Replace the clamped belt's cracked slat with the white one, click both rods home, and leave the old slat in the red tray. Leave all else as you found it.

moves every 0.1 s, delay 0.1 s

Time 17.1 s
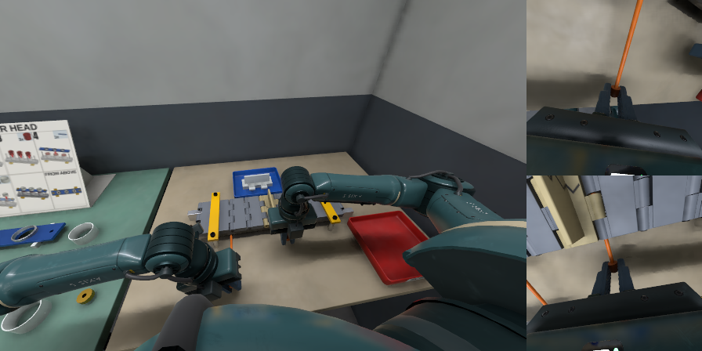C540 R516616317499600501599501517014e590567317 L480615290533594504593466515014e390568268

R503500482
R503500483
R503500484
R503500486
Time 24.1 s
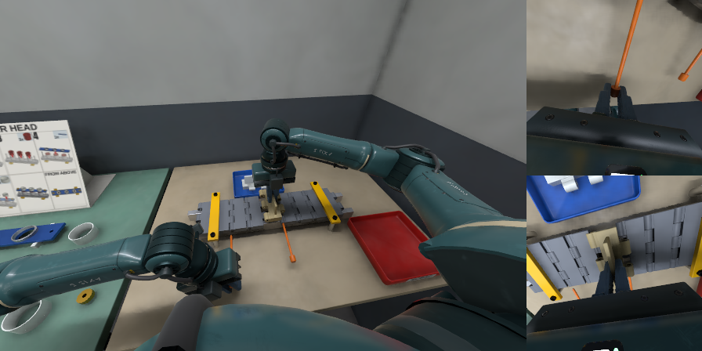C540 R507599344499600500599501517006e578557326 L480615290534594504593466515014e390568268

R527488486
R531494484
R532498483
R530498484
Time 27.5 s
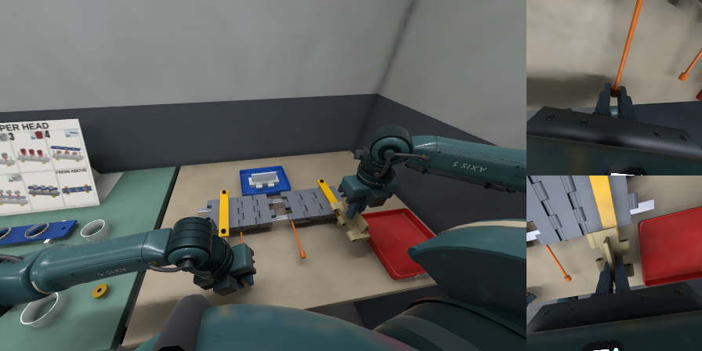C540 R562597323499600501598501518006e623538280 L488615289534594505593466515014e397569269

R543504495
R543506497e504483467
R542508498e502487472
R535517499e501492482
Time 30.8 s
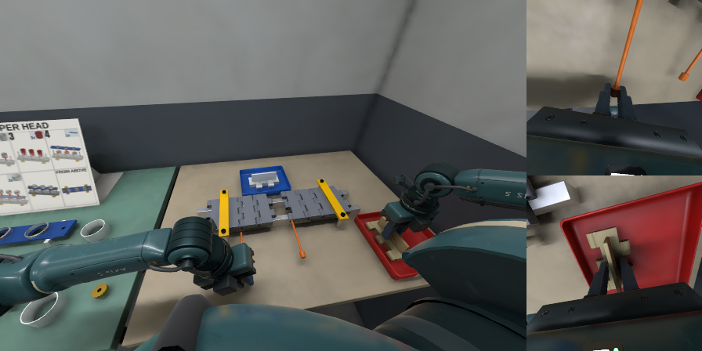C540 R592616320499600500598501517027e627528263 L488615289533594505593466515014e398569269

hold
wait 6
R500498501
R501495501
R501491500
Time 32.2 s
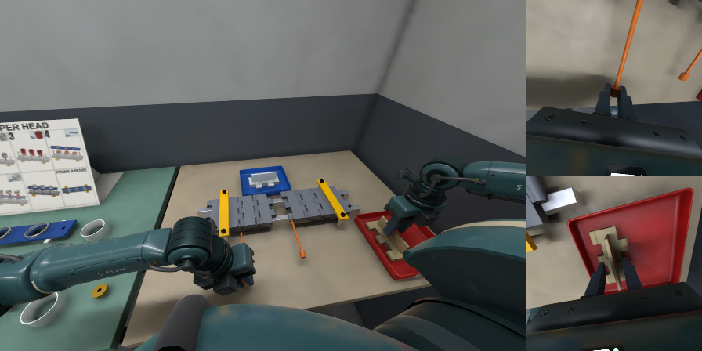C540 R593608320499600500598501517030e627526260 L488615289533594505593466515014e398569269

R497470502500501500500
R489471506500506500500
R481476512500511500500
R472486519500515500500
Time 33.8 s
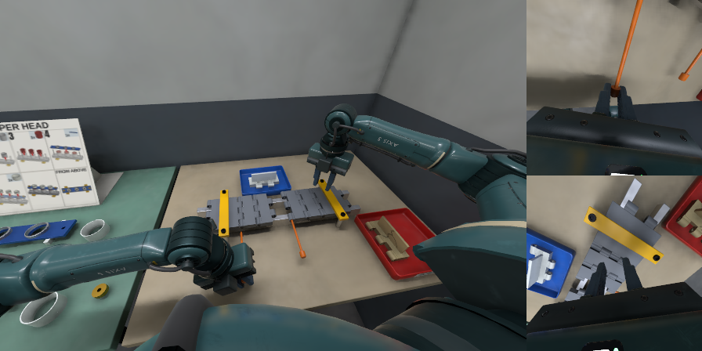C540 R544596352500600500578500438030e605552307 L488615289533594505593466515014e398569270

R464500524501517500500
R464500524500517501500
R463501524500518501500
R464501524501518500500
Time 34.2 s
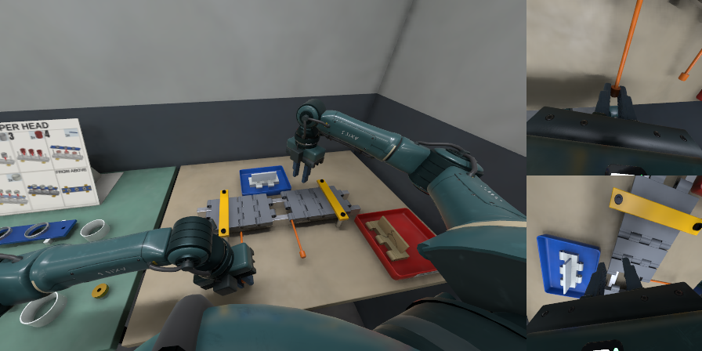C540 R526596364500600500557500418030e585555321 L489615289533594505593466515014e398569270

R465501524501517500500
R466502524501517500500
R467503523501517500500
R471507521501515500500
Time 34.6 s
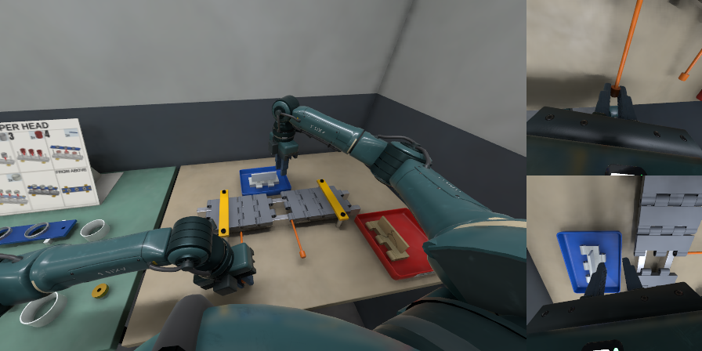C540 R513597373501600500536500407030e572555326 L488615289533594505593466515014e398569270

R475511519501513500500
R480513516501509500500
R484513513501506500500
R489512510
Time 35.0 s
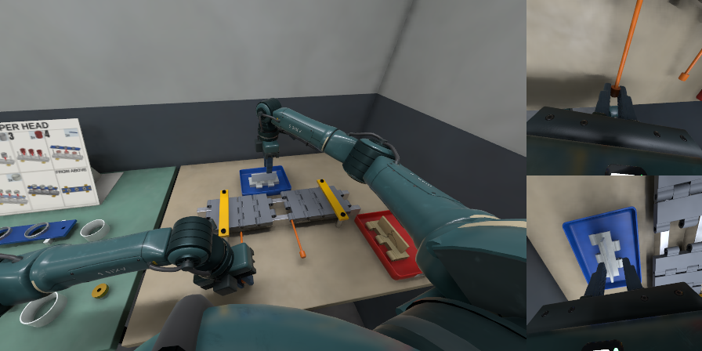C540 R502602381501600500519500402030e554555329 L488615289533594505593466515014e398569270

R493510507
R496508504
R497505503
hold
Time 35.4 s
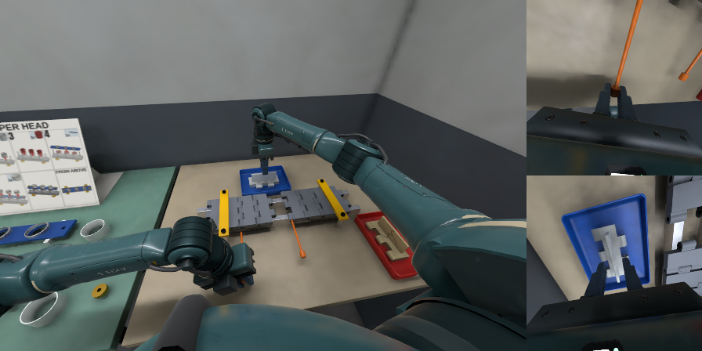C540 R500605383501600501519501402030e551555329 L489615289533594505593466515014e398569270

hold
hold
R501503500
R501507500
R501512500
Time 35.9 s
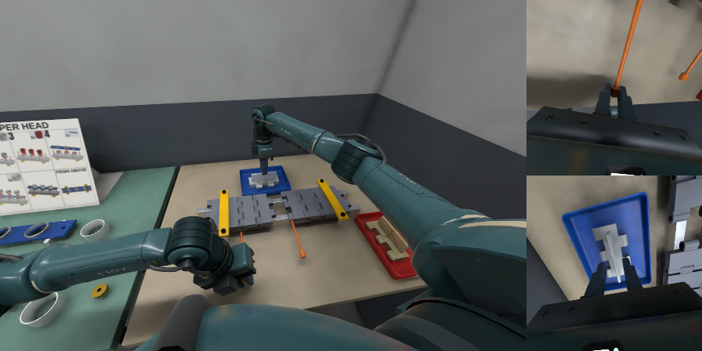C540 R500606383501600501519501402030e550556329 L488615289533594505593466515014e398569270

R500515500
R500516500
R501515500
R501513500500501501500
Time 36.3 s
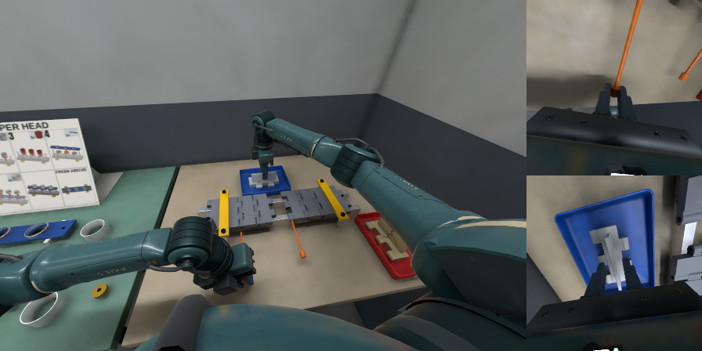C540 R500612383501600501519501402030e550558328 L488615289533594505593466515014e398569269

R500509500
R500504500
hold
R500500499500500500470
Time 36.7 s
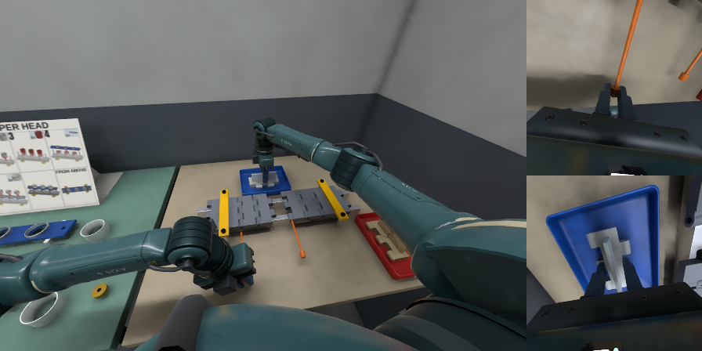C540 R500616383500600501518501402030e550560328 L488615289533594505593466515014e398569270

hold
hold
hold
hold
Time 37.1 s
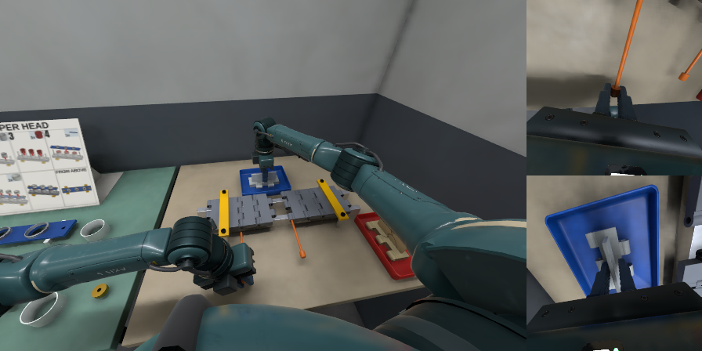C540 R500616383500600501518501402012e550560328 L488615289533594505593466515014e398569270

hold
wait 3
R500499501
R500496501
R500494500
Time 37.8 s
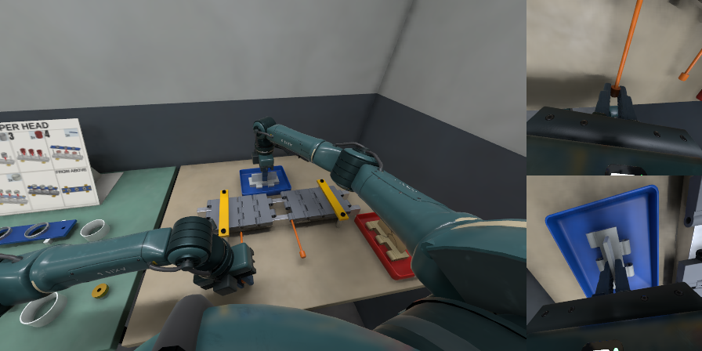C540 R500616383500600501518501402006e550560328 L488615289533594505593466515014e398569270

R500492500
R500490500
R500487500
R500485500500499500500
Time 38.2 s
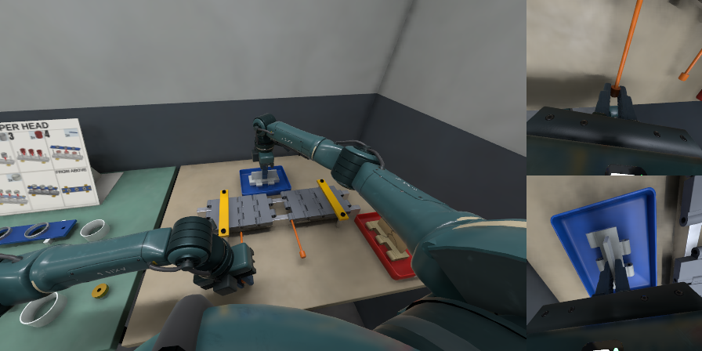C540 R500612383500600501518501402006e551558328 L488615289533594505593466515014e398569270

R500484500500497500500
R500482500500493500500
R500481499500488500500
R501481497500484499500
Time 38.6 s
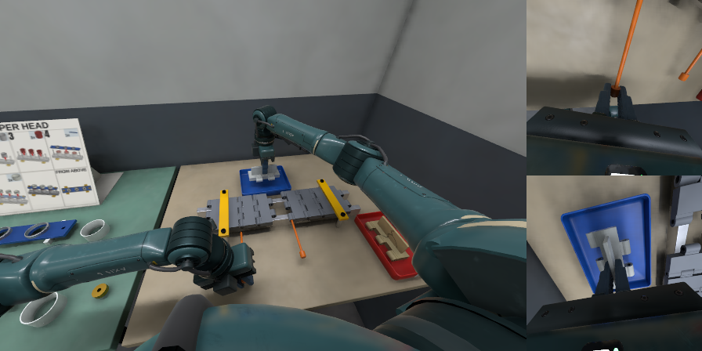C540 R500605383500600501525501403006e552555329 L488615289533594505593466515014e398569269

R502482494500482499500
R502484491499482500500
R504487487499482500500
R505490484500482500500
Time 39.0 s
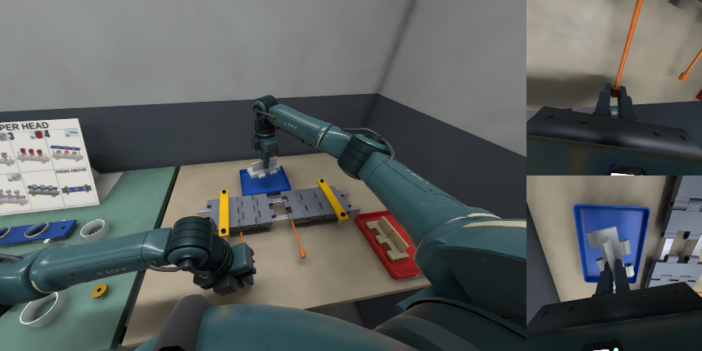C540 R501598381501600501547501411006e554552329 L489615289534594505593466515014e398569269

R507495482500482500500
R507498481499482500500
R506499481499482500500
R506499481500482500500
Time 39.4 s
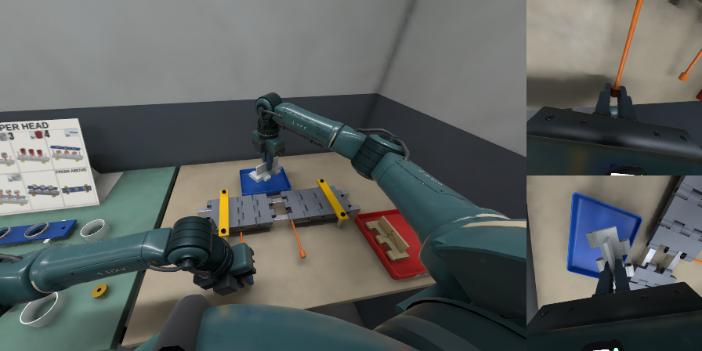C540 R504595373500600501569501427006e562553328 L488615289534594505593466515014e398569270

R506499481500482500500
R506499482499482500500
R505499482499482500500e512505496
R505499481500482500500
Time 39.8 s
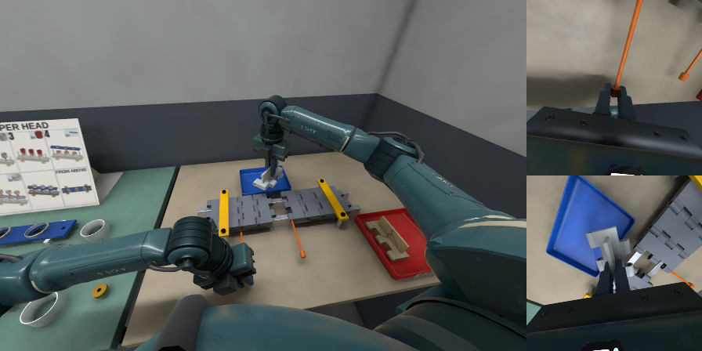C540 R507595365500600501587500451006e570554326 L488615289534594505593466515014e397569269

R506499481500482500500
R507499481500482500500
R507500481499482500500
R506500481499482500500
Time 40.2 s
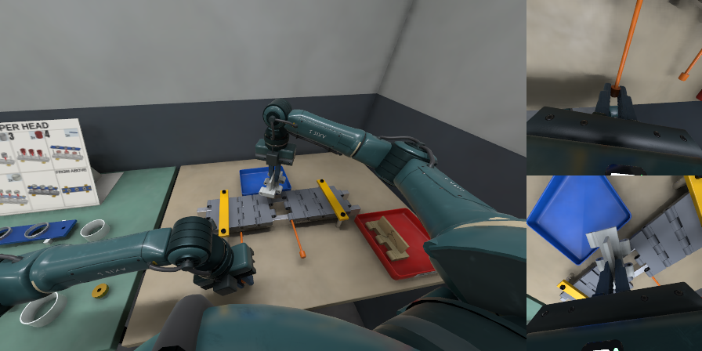C540 R509595357499600501596501474006e575555325 L488615289534594505593466515014e398569270

R506500481500482500500
R506500481500482500500
R505503483500483500500
R504506486499484500500
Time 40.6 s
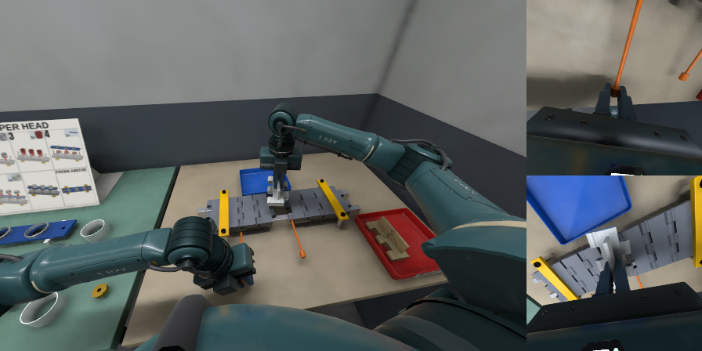C540 R512595348499600501600501504006e581555322 L489615289533594505593466515014e398569269

R503510490499490500500
R502511493500496500500
R501511496
R500510499500499500500
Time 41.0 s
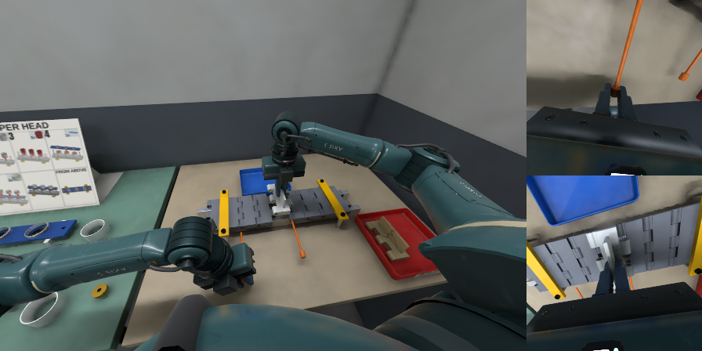C540 R513599344499600500599501516006e583557321 L488615289533594505593466515014e398569269

R500508500
R500506500
R500504500
R500502500
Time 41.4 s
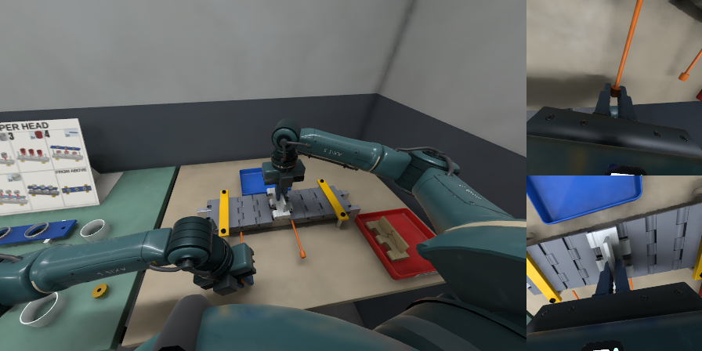C540 R513602344499600500599501517006e583558321 L488615289533594505593466515014e398569269

R500501500
hold
hold
hold
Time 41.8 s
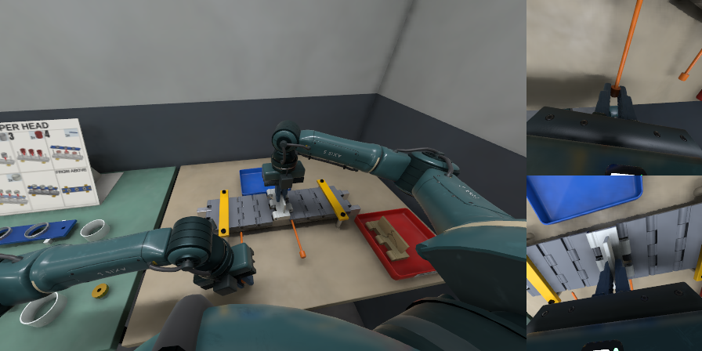C540 R513603344499600500599501517006e583558321 L488615289533594505593466515014e398569269

R500500500
R500501501
R500503501
R500504500
R500503500
R500503500
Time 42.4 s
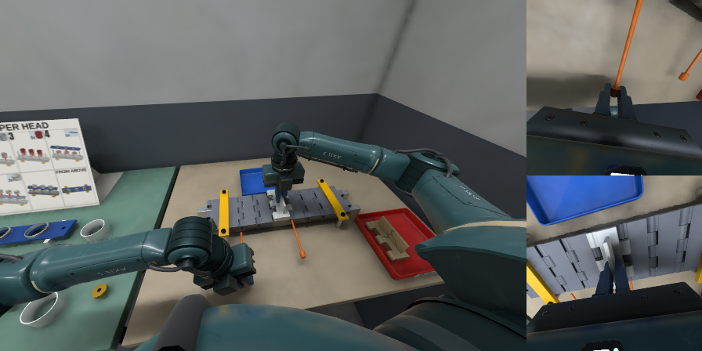C540 R513605345499600500599501517006e583559321 L488615289533594505593466515014e398569269

R500503500
R500504500
R500504500
R500504500
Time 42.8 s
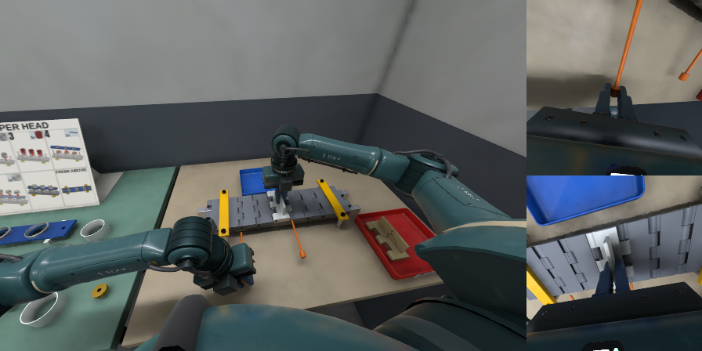C540 R513606345499600500599501517006e583559320 L488615289533594505593466515014e398569269

R501504500
R501504500
R501504500
R500503500
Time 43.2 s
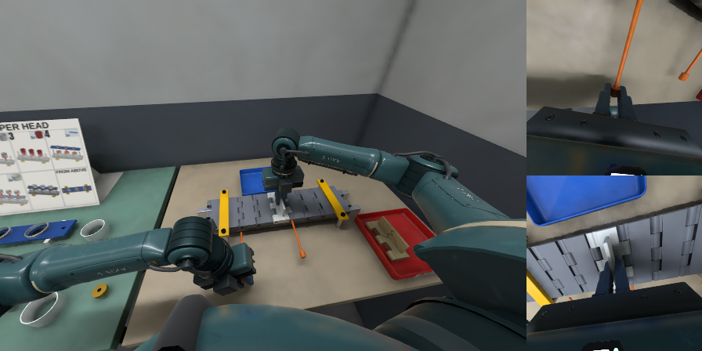C540 R513608345499600500599501517006e584560320 L489615289533594505593466515014e398569270

R500502500
R500502500
hold
R500500500
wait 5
R500500500500500500524
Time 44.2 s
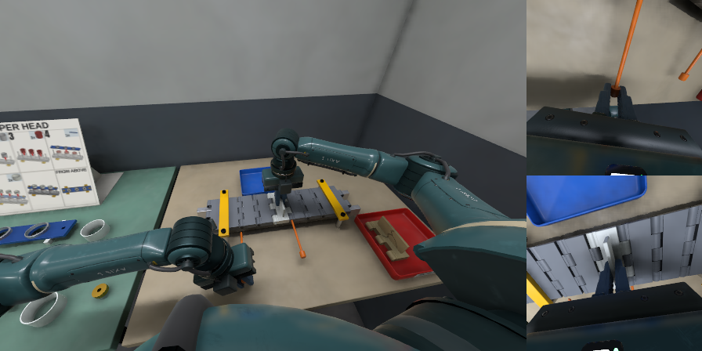C540 R513608345499600500599501517006e583560320 L488615289533594505593466515014e398569270

R501500500
hold
hold
hold
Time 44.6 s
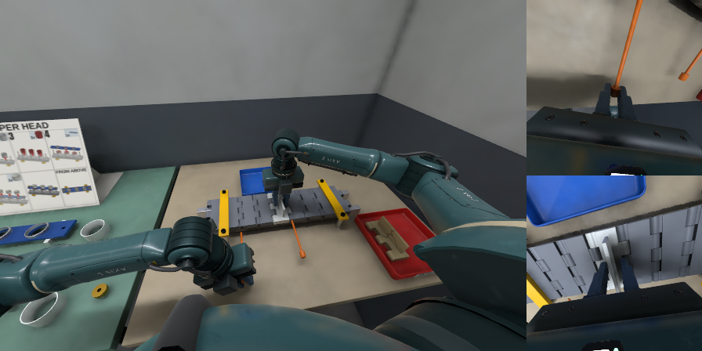C540 R513608345499600500599501517028e584560320 L488615289533594505593466515014e398569269

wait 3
R500497497
R501493493
R503487486501500500500
R504484478
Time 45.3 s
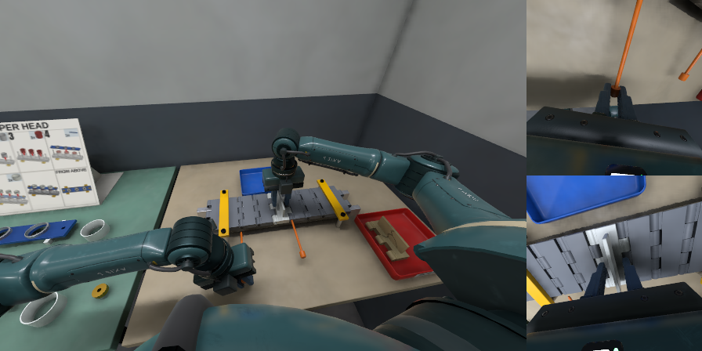C540 R513607343499600500599501517030e584560320 L488615289533594505593466515014e398569269

R505486468501500500500
R505490461501500500500
R508495459
R510499459501500500500
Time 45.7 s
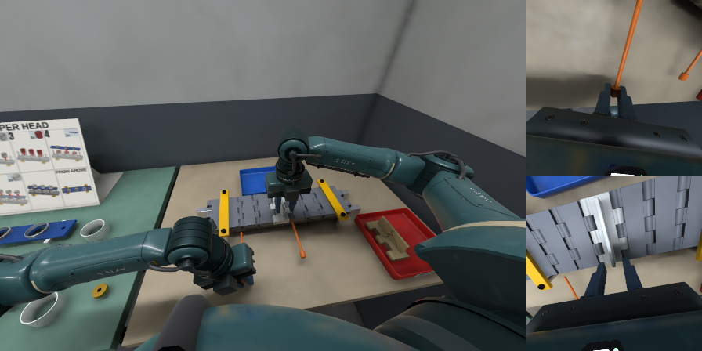C540 R515601330499600502599501517030e588558318 L489615289534594505593466515014e398569269

R514504461
R518509463501500500500
R518515466
R516521471501500500500
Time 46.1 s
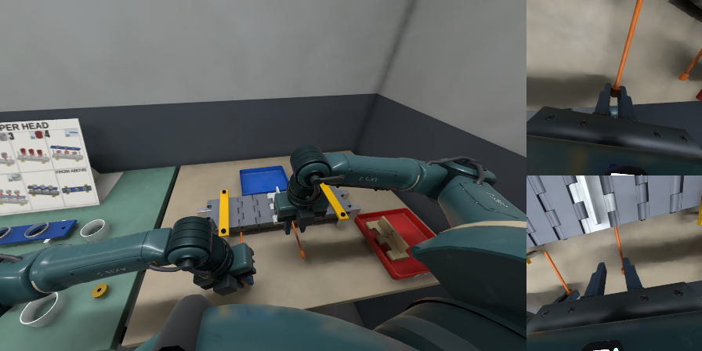C540 R522603312499600505599501517030e597559312 L489615289534594505593466515014e398569269

R510527481
R505529490
R502523496500500500500
R500514499
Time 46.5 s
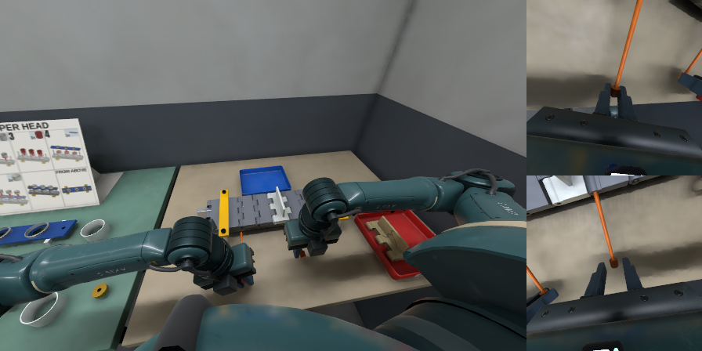C540 R526615305499600506599500517030e601563308 L488615289533594505593466515014e397569270

R500506500
hold
hold
hold
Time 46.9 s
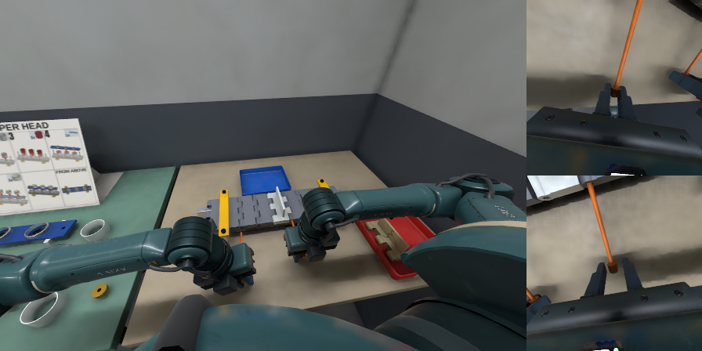C540 R526617304499600506599500517030e601563307 L488615289533594505593466515014e398569269

R499500499500500500470
hold
R499500499
R500500499
hold
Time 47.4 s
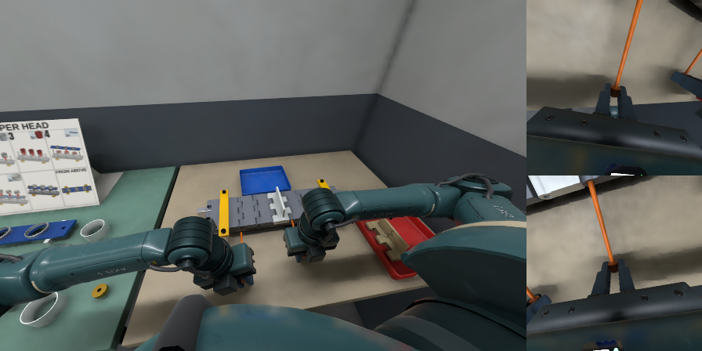C540 R526617304499600506599500517014e600563308 L488615289533594505593466515014e398569270

hold
hold
R500499500499500500500
R500497500498500500500
R500496500497500500500
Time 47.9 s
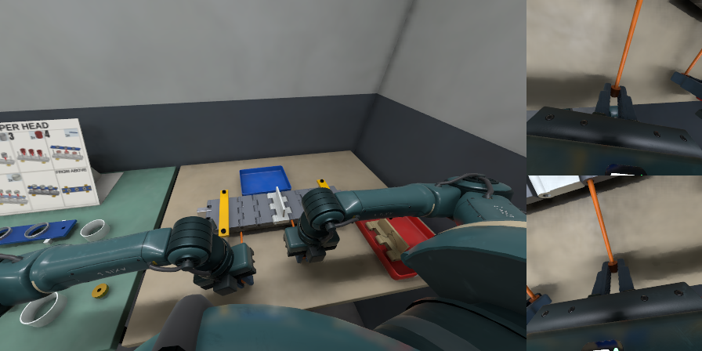C540 R526616304499600504599501517014e600563308 L488615289533594505593466515014e398569270

R500496501496500499500
R500497502
R499498504
R499499505
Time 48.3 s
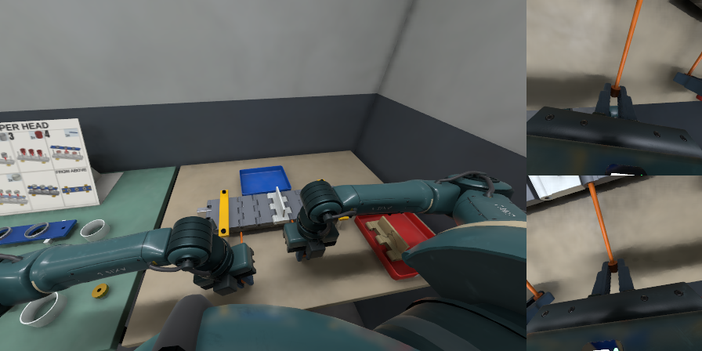C540 R526615305499600501599500517014e600562308 L488615289533594505593466515014e398569269

R499500506
R499500506
R499500505
R499500505
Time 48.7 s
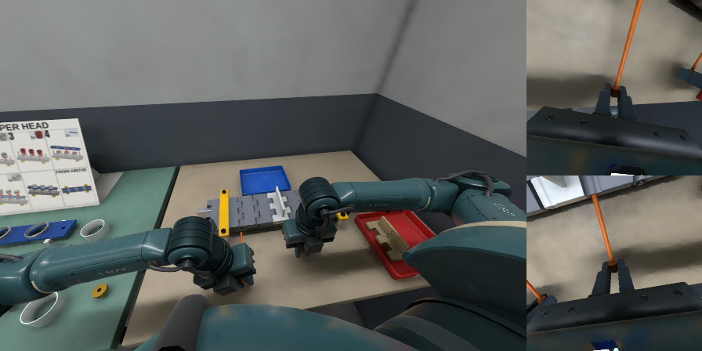C540 R525615307500600501599500517014e600562309 L488615289533594505593466515014e398569269

R499500506
R499500506
R499500506
R499500506
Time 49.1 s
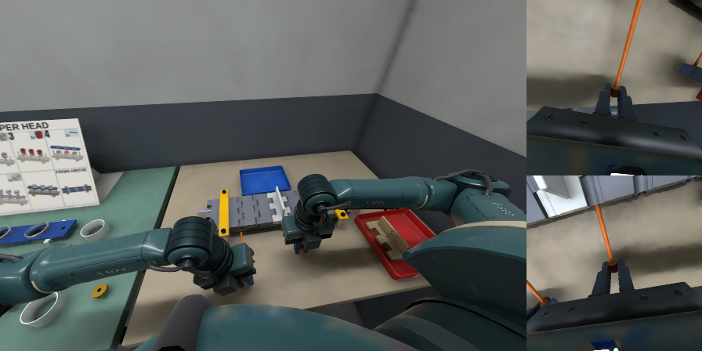C540 R525615309500600501599500517014e599562309 L488615289533594505593466515014e398569269

R499500506
R499500505
hold
R500500501
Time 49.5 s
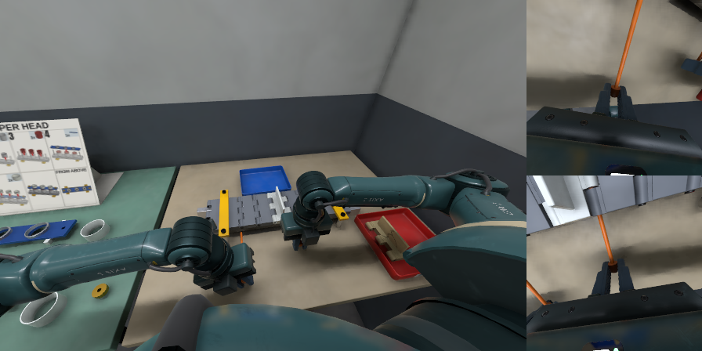C540 R525615311500600501599500517014e599562309 L488615289533594505593466515014e398569269

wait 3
R500500502
R499500505
R499500506
R499500506
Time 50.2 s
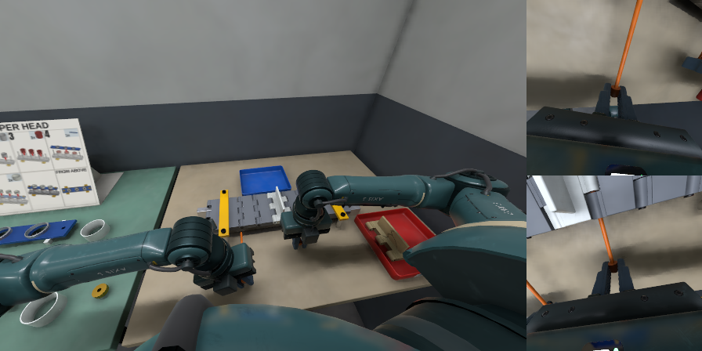C540 R524615313499600501599500517014e599562310 L488615289533594505593466515014e398569270

R499500506
R499500506
R499500506
R499500505
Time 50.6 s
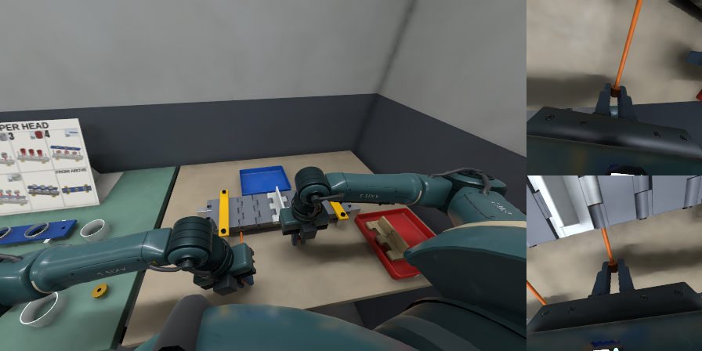C540 R524615315499600501599500517014e598562310 L488615289533594505593466515014e398569270

R499500505
R500500506
R500500507
R499500506
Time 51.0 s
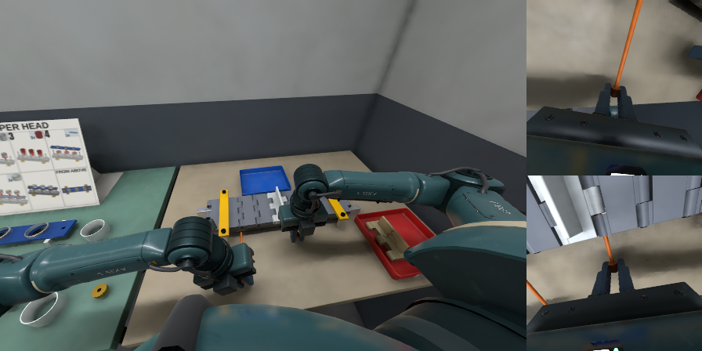C540 R524615318499600501599500517014e598562310 L488615289533594505593466515014e398569270

R499500506
R499500506
R499500506
R499500506
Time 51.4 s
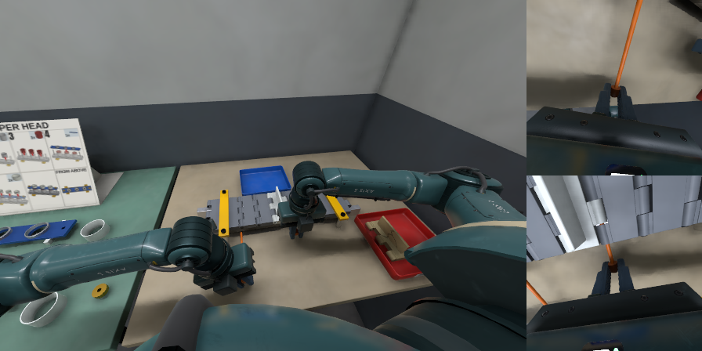C540 R523615320499600501599500517014e597562311 L488615289533594505593466515014e398569270

R499500506
R499500506
R499500505
R499500505
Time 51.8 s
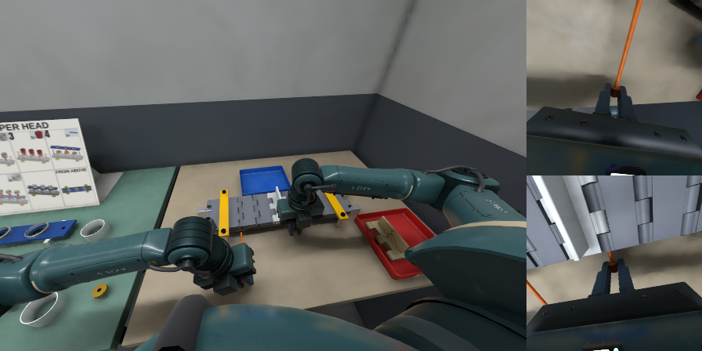C540 R523615323499600501599500517014e596562312 L488615289533594505593466515014e398569270

R499500506
R499500506
R499500505
R499500504
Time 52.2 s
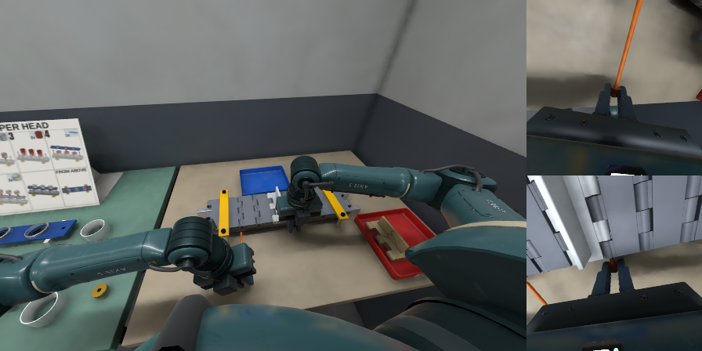C540 R523615325500600501599500517014e596562312 L488615289533594505593466515014e398569270

R500500504
R500500503
R500500503
R499500503
